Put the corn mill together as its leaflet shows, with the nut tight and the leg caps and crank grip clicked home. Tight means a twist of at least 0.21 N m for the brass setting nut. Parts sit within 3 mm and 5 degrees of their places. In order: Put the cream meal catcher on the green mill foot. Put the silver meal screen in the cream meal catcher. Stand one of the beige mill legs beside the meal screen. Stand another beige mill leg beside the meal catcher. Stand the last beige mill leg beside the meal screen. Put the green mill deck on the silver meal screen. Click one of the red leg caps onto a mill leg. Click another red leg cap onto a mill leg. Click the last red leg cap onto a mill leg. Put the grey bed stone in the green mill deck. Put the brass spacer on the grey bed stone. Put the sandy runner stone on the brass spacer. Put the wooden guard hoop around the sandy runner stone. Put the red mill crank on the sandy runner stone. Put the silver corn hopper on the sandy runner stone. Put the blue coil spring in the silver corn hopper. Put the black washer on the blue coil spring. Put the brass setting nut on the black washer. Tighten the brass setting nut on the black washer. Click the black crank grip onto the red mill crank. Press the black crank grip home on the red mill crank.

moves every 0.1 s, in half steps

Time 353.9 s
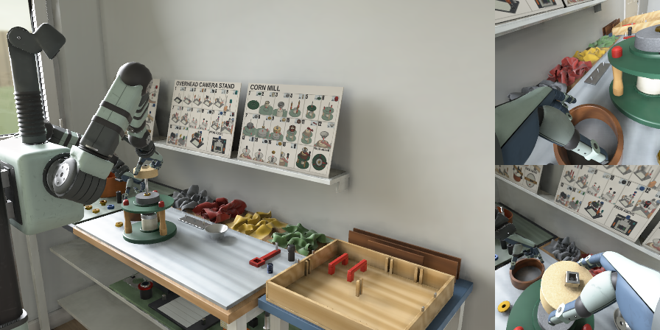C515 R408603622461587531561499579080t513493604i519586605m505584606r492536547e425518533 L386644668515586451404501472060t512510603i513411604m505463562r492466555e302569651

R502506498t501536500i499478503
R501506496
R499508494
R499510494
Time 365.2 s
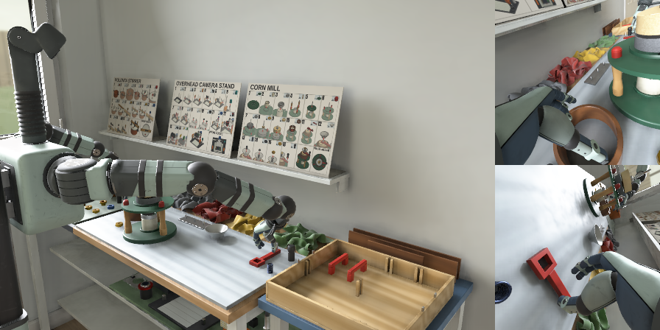C515 R514654566520596521427500569040t513513604i520566605m505565605r492534556e467580512 L386644667515586451404501472060t512510603i513411604m505463562r492466555e302570651

R494498501
hold
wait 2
Li500499500
Lt500504499i501495498m500498507r500500502
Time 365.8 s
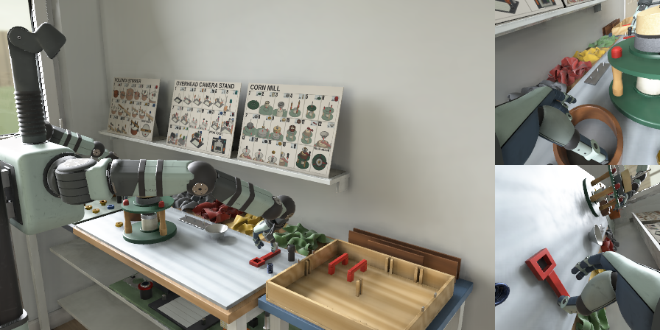C515 R514654566520596521427500569040t513513604i520566605m505565605r492534556e467580513 L386644667515586451404501472060t512510603i513411604m505463562r492466555e302570651

Lt500511495i502487494m499485525r499497518
Lt499516490i504483490m498454534r498471539
Lt498516488i504484489m498435523r496439536
Lt498511490i503488490m499439504r499426514
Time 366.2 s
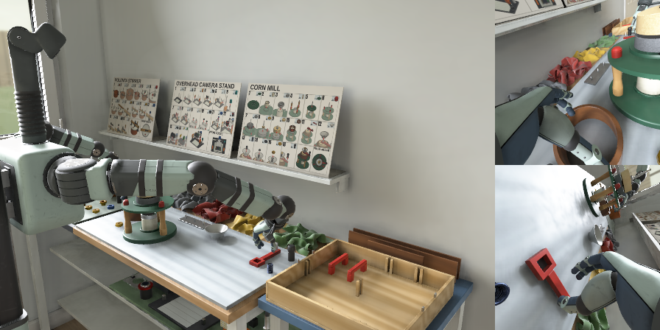C515 R514654566520596521427500569040t513513604i520566605m505565605r492534556e467580513 L386644667515586451404501472081t512525595i516397597m503426598r490444594e302570651

Lt499506494i502491491m500464493
Lt502503497i501493493
Lr500493495
Li500500499
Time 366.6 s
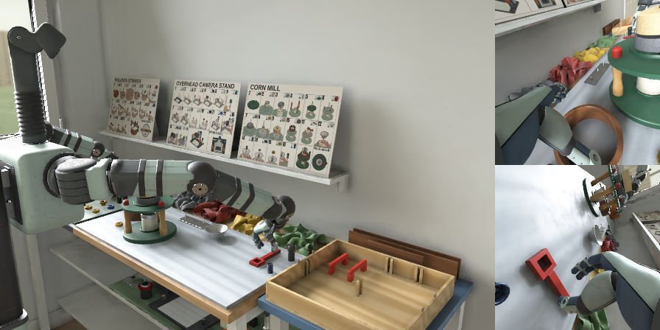C515 R514654566520596521427500569040t513513604i520566605m505565605r492534556e467580513 L386644667515586451404501472081t512531589i518388589m503390591r490390589e302570651

Li500502501r500499499
Lt500498503i500505505m500501502r500502502
Lt501491508i501511509m501507506r500524509
Lt501485511i502514510m502514511r500563498
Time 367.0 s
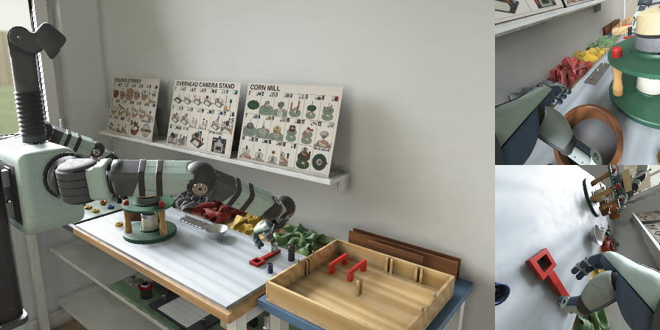C515 R514654566520596521427500569040t513513604i520566605m505565605r492534556e467580513 L386644667515586451404501472081t513527594i518396596m504393594r489403594e302570651

Lt501483511i502514509m502516511r502570475
Lt501487508i501513507m501515509r503550459
hold
Lt499497501r501504485
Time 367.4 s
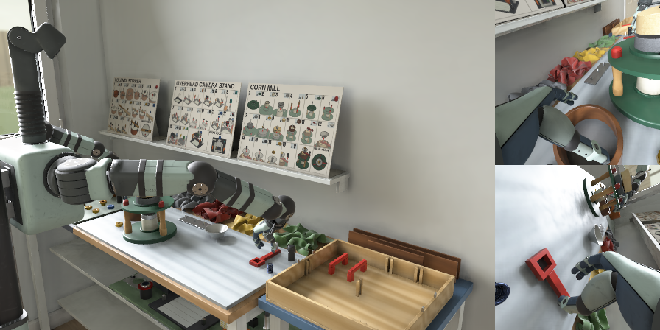C515 R514654566520596521427500569040t513513604i520566605m505565605r492534556e467580513 L386644667515586451404501472081t514511603i520410604m505410605r492466558e302570651

hold
hold
Lr500500499
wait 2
L496498499504504497500t500498501i500502501m500502500
L492498501508508497500t500496501i500504501
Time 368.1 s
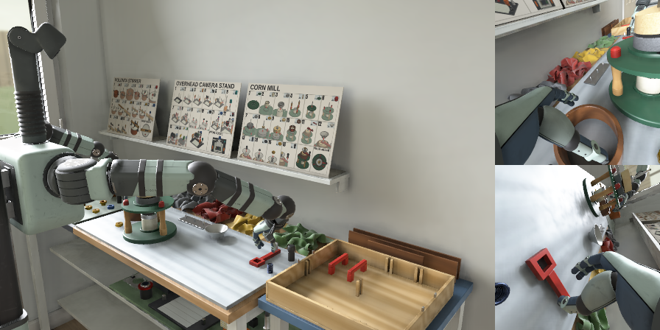C515 R514654566520596521427500569040t513513604i520566605m505565605r492534556e467580513 L386644668515586452404502474081t513510603i520412605m505412605r492466555e302570651

L488498504512512496500t500495501i500503501m501500500
L487498504515516493500t500491502i500503501m500501500r500500499
L483498505519522491500t500499500i500501500r500500501
L479496506521526491500t500498500i500505500m500505500r500500501
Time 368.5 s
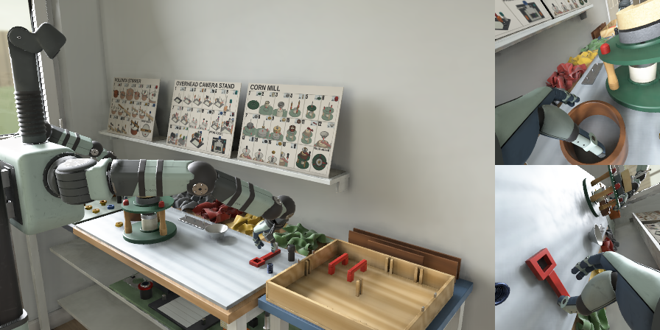C515 R514654566520596521427500569040t513513604i520566605m505565605r492534556e467580513 L383644669514591460401509487078t513505605i520416606m505413605r492466555e301570650

L477494506523526490500t500497500i500507500m500508500r500500501
L477496506523526490500t500492500i500509499m500510500
L475496506523528490500i500509500m500511500
L475496506525528490500t500493499i500503500m500511500
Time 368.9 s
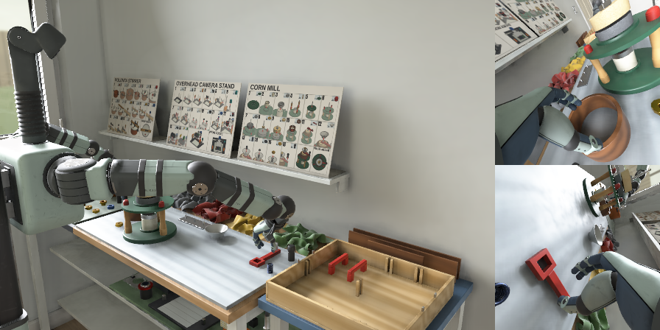C515 R514654566520596521427500569040t513513604i520566605m505565605r492534556e467580513 L379643671514595473402517509059t513497605i520427605m505425605r492466556e299568650

L475496506525526490500t500492499i500504500m500510500
L475496506523526490500t500490500i500506500m500505500
L477496506523528490500t500489500i500510500m500505500
L481500505523526490500t500496500i500510500m500505500
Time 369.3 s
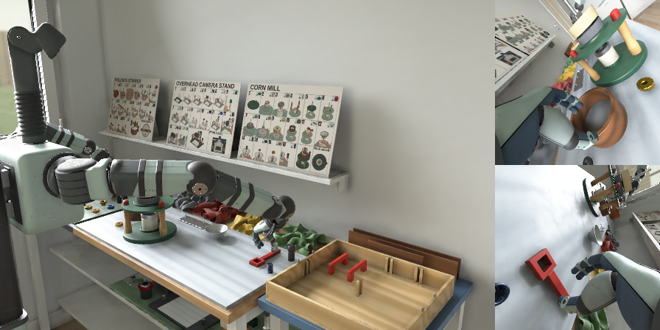C515 R514654566520596521427500569040t513513604i520566605m505565605r492534556e467580513 L374643673517598487407520531041t513487605i520434606m505433605r492466556e297566649

L485510505517520491500t500497500i500505500m500505500
L488520502509512494500t500497500i500504500m500505500
L494526499m500504500
L498524498502502500500t500499500m500501500
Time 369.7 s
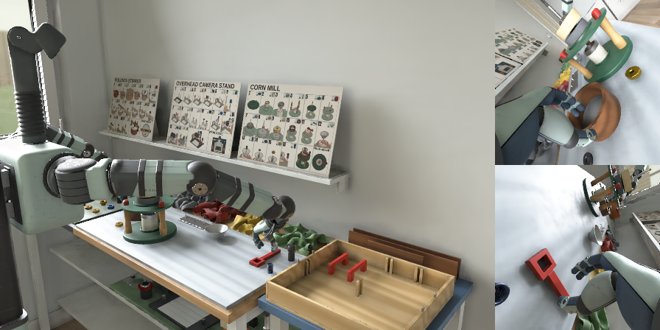C515 R514654566520596521427500569040t513513604i520566605m505565605r492534556e467580513 L372647674520598491410521539032t513484605i520439606m505439605r492466556e297567649

Lt500495499i500504499m500503499r500500498
L498502498t499500500i500501500m500501500r500500499
Lt500499500i500499500
Lr500500501
Li500499500
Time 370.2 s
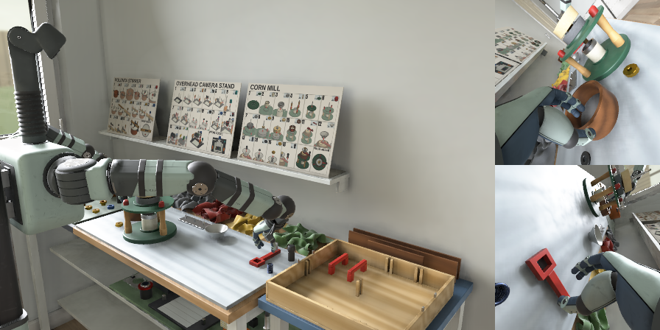C515 R514654566520596521427500569040t513513604i520566605m505565605r492534556e467580513 L372648674520598492411521539030t513482604i520440605m505440605r492466555e298568650

L500500498498500500500
L500504500496500503500t500499500i500501500m500501500
L500506500494500503500t500496499i500502499m500502499r500500499
L500506500494498503500t500499500i500501500m500501500r500501500
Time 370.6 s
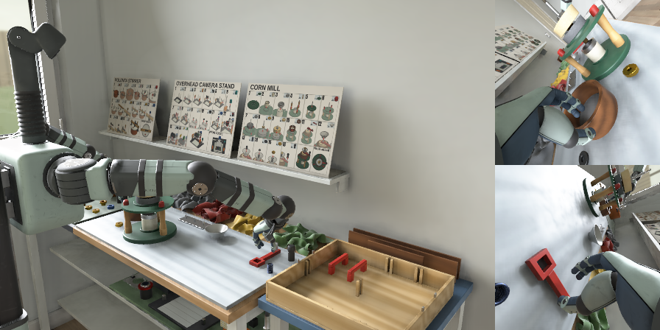C515 R514654566520596521427500569040t513513604i520566605m505565605r492534556e467580513 L373649674518598489410521539028t513481604i520440605m505440605r492466556e299569650

L500508500492500503500t500498500i500501500m500501500r500500499
L500510500490500504500t500494499i500503500m500503499r500500498
L498510498490500504500t500501500i500499500m501500500r500499500
L498510500492500503500t500497500i500502500m500502500
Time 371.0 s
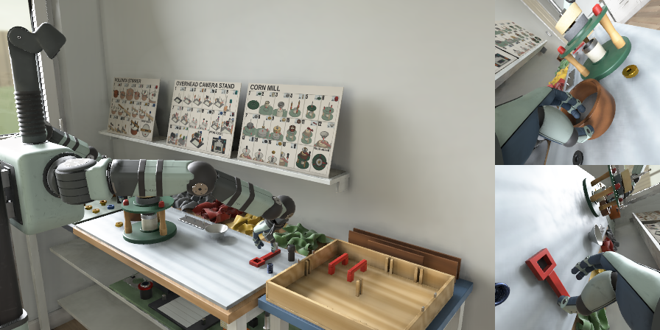C515 R514654566520596521427500569040t513513604i520566605m505565605r492534556e467580513 L373652674516597483410521537022t513477604i520442605m505443604r492466554e302571651

L498508500492500503500t500502501i501500500m500500501r500500501
L500506500494500503500t500497500i500502500m500501500
Lt500501500i500501500m500499500
Li499500500
